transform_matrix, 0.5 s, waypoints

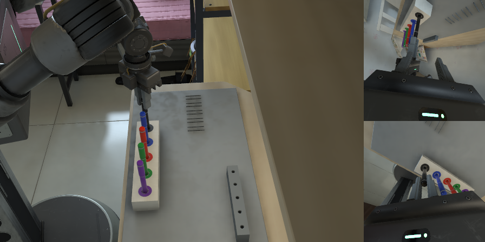R 441 -141 1049, 0 1 -100, 54 -84 -1, 14. L 457 -34 1112, 20 -85 -48, 97 23 0, 60. Base. Camera 382 -942 1742, 14 70 -70, 97 -24 -4
right matrix: 0.840 0.543 0.003 0.441 0.543 -0.840 0.009 -0.141 0.007 -0.006 -1.000 1.049; gripper: 0.014
left matrix: -0.107 0.974 0.201 0.457 0.472 0.227 -0.852 -0.034 -0.875 0.004 -0.483 1.112; gripper: 0.060
base: 0.000 0.000 0.000

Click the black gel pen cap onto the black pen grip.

right matrix: 0.840 0.542 -0.005 0.440 0.542 -0.840 0.007 -0.150 0.000 -0.009 -1.000 1.078; gripper: 0.030
left matrix: -0.107 0.974 0.200 0.458 0.472 0.227 -0.852 -0.034 -0.875 0.003 -0.484 1.112
